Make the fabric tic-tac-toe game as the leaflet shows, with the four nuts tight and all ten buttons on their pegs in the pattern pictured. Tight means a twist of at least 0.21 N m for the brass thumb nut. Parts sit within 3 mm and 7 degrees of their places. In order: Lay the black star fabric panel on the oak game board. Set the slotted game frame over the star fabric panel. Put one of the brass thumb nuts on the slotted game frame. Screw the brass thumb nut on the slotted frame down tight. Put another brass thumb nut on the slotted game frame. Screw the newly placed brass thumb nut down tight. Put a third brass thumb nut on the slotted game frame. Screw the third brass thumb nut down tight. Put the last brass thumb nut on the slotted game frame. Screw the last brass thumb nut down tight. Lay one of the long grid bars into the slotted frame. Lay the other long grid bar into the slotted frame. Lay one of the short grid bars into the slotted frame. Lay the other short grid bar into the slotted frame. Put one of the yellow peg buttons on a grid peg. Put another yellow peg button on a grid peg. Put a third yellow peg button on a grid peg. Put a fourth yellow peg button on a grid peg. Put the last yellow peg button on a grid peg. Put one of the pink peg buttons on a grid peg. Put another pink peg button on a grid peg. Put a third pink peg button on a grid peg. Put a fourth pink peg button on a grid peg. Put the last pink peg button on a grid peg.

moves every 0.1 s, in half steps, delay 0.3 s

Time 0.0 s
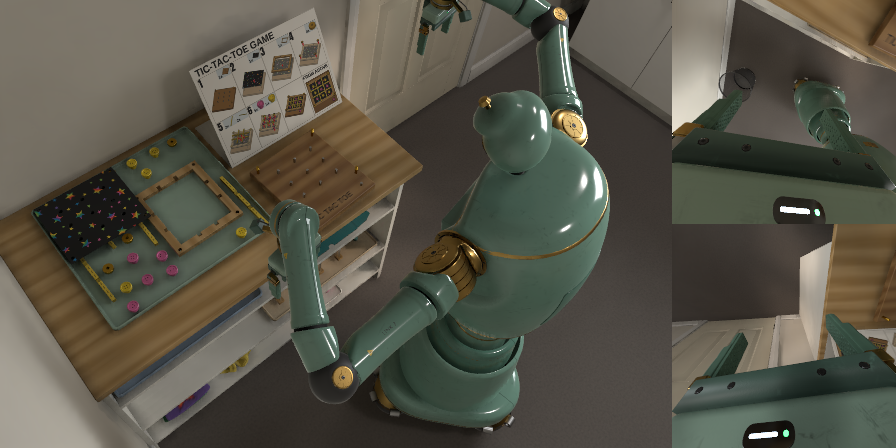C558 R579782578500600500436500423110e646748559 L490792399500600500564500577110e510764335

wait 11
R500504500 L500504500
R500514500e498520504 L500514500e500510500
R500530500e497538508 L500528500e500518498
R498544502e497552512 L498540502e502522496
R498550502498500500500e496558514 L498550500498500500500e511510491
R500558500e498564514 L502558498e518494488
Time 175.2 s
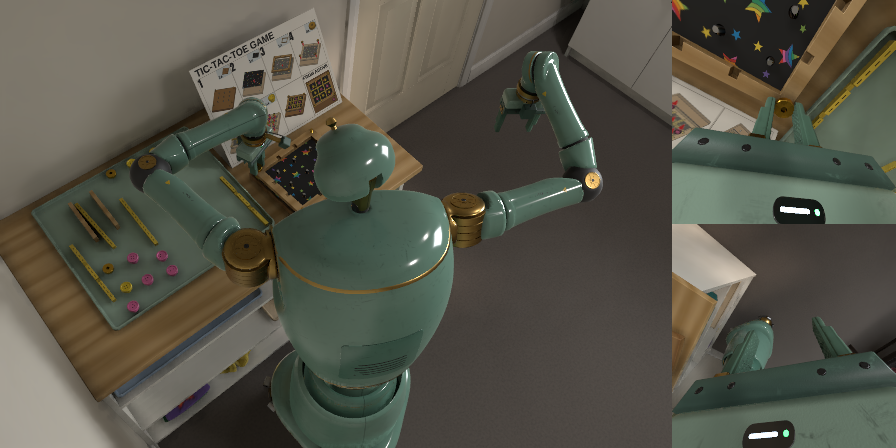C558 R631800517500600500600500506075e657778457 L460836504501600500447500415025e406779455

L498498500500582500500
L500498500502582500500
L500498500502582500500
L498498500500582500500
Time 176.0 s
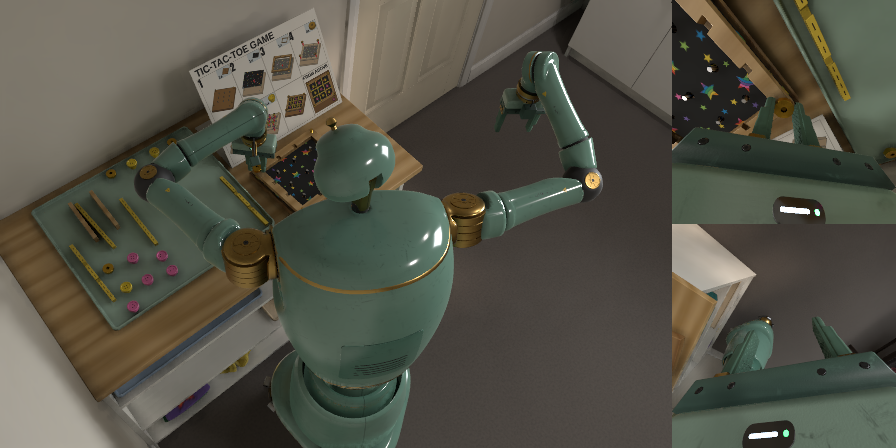C558 R631800517500600500600500506075e657778457 L460836504501600500402501519025e407788455

L500498498500582500500
L500498498500582500500
L500498498500580500500
L500498500500580500500
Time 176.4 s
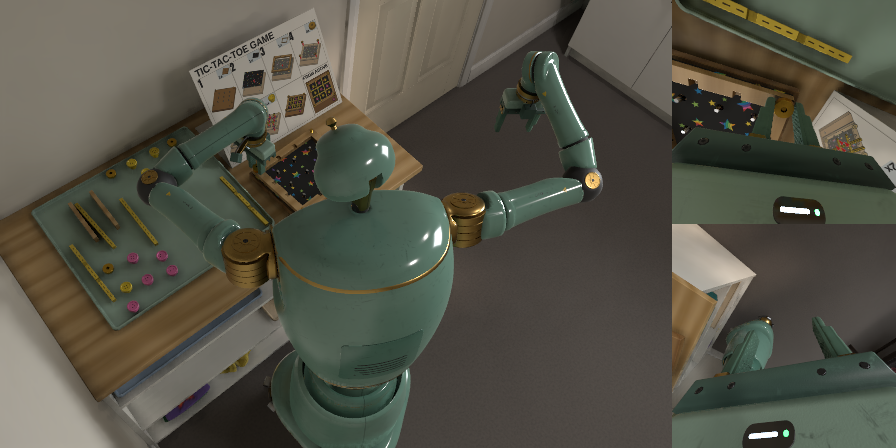C558 R631800517500600500600500506075e657778457 L460836504500600500429500571025e408793455

L500498500500582500500
L500498500500564500500
L500498500502532500500
hold
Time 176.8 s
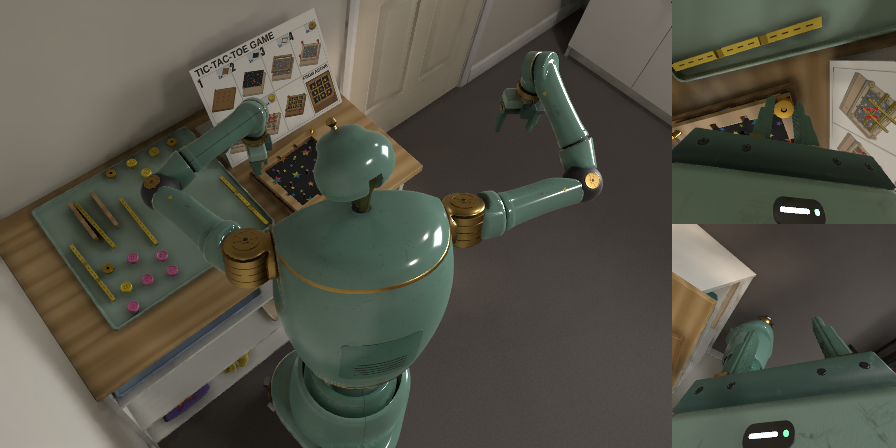C558 R631800517500600500600500506075e657778457 L460836504500600500481500598025e409797455

hold
L500498498500500500514
hold
hold
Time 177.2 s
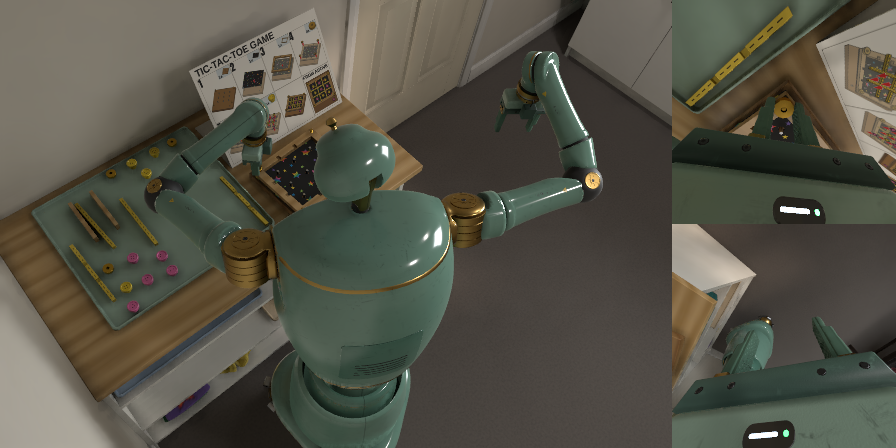C558 R631800517500600500600500506075e657778457 L460836504500600500510500600025e410800455

L500500500
hold
hold
hold
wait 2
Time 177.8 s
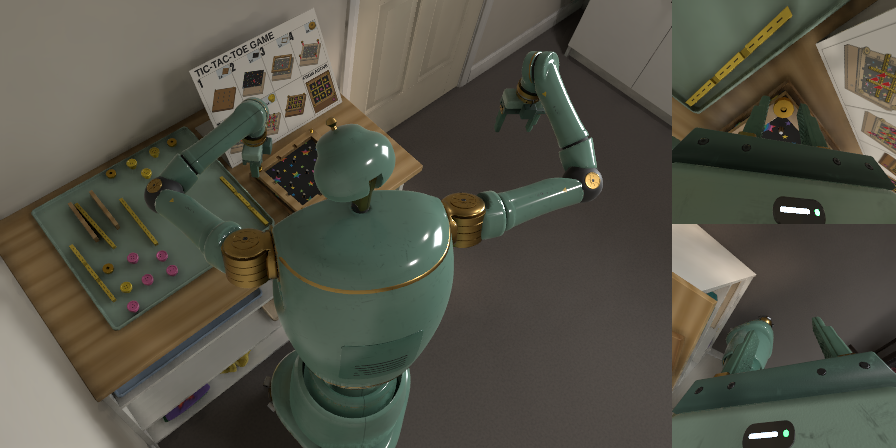C558 R631800517500600500600500506075e657778457 L460836504500600500510500599039e410800455

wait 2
L500500498500486500500
L500500498500462500500
L500498498500444500500
L500496500500436500500
L500498500500436500500
L500498500500438500500
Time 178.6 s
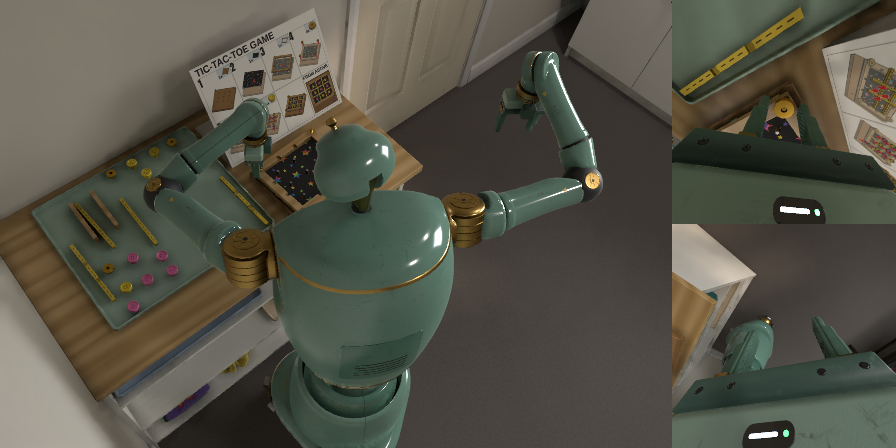C558 R631800517500600500600500506075e657778457 L460836504500600500492500600039e410799455

L500498500500438500500
L500500500500436500500
L500500498500436500500
L500498498500438500500
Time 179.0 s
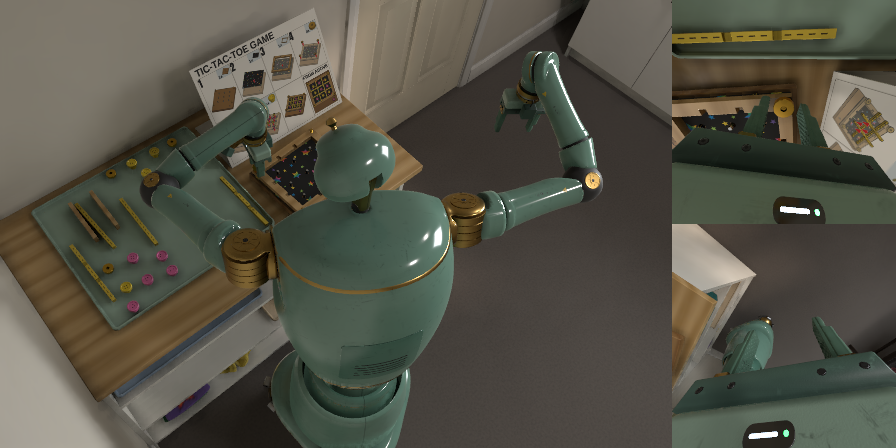C558 R631800517500600500600500506075e657778457 L460836504500600500448500585039e408795455

L500498500500438498500
L500498500500436498500
L500498498500436500500
L500498498500438500500
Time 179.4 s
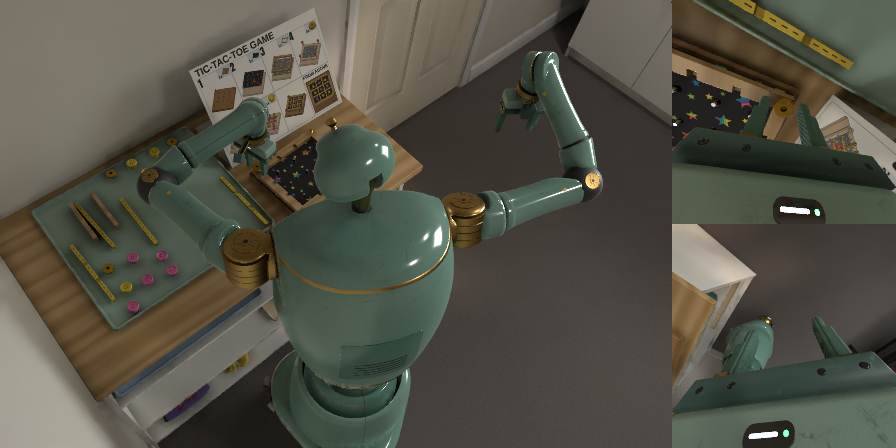C558 R631800517500600500600500506075e657778457 L460836504500600500415500553039e408791455

L500500498500438500500
L500500498500438500500
L500498500500438500500
L500498500500436500500
